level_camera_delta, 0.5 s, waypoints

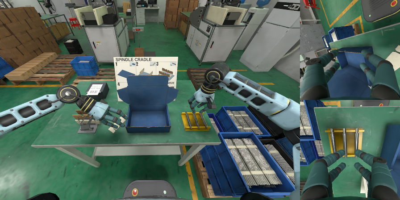R 257 432 339, 0 100 0, -100 0 -1, 22, tips 19 -19 131, 19 19 131, -19 19 131, -19 -19 131. L -139 411 242, 72 69 -11, -64 72 27, 52, tips 19 34 131, 19 -34 131, -19 -34 131, -19 34 131. Base. Head 0 47. Camera 550, 0 73 68, 100 0 0

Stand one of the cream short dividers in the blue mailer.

R500500500500500500501t500499500i500500500m500500500r500500500 L443541527518519566501t500500500i500501500m500500500r500500500 B500500500
